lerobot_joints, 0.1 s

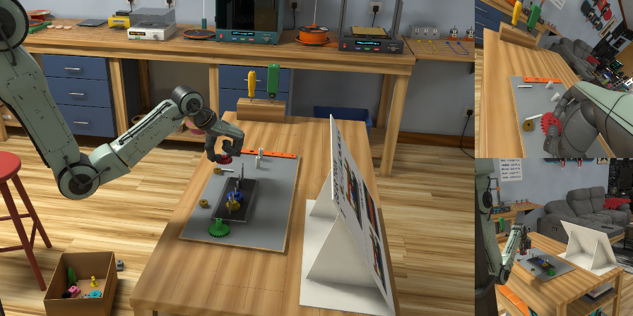R joints 4 9 113 3 -84 -1, 620 0 76, 3 4 -100, 100 -2 3, 8, tips 22 37 128, 24 73 131, 8 54 75, -13 51 68. Torso joints 671. Base. Camera -8 -1076 740, 47 75 -47, 85 -52 1
{"j1.pos": 3.7, "j2.pos": 9.1, "j3.pos": 113.3, "j4.pos": 3.4, "j5.pos": -83.9, "j6.pos": -0.9, "grip.pos": 7, "thumb_x.pos": 22.0, "thumb_y.pos": 37.0, "thumb_z.pos": 128.5, "index_x.pos": 24.1, "index_y.pos": 73.1, "index_z.pos": 130.7, "middle_x.pos": 8.2, "middle_y.pos": 54.1, "middle_z.pos": 75.5, "ring_x.pos": -13.3, "ring_y.pos": 51.3, "ring_z.pos": 67.5, "t1.pos": 670.9, "forward.pos": 0.0, "left.pos": 0.0, "turn_left.pos": 0.0}

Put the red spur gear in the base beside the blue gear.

{"j1.pos": 7.0, "j2.pos": 8.0, "j3.pos": 116.0, "j4.pos": 5.4, "j5.pos": -86.0, "j6.pos": -3.6, "grip.pos": 0, "thumb_x.pos": 22.5, "thumb_y.pos": 42.3, "thumb_z.pos": 126.4, "index_x.pos": 24.2, "index_y.pos": 67.6, "index_z.pos": 127.6, "middle_x.pos": 8.2, "middle_y.pos": 53.7, "middle_z.pos": 75.7, "ring_x.pos": -13.3, "ring_y.pos": 50.5, "ring_z.pos": 68.0, "t1.pos": 670.9, "forward.pos": -0.3, "left.pos": 0.0, "turn_left.pos": 0.0}
